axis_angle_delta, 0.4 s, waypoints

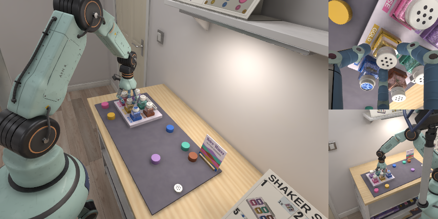R 418 295 107, 1 1 -100, 100 2 1, 49, tips 0 -31 146, 28 17 147, -29 17 147. Base. Camera 89 -485 685, 49 64 -60, 84 -54 10

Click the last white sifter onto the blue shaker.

position: -0.3 -6.5 3.0; rotation: 0.71 -0.67 -0.21 0.1; gripper: 4.8; thumb: 0.0 0.0 0.0; index: 0.0 0.0 0.0; middle: 0.1 -0.1 0.0
base: 0.0 0.0 0.0
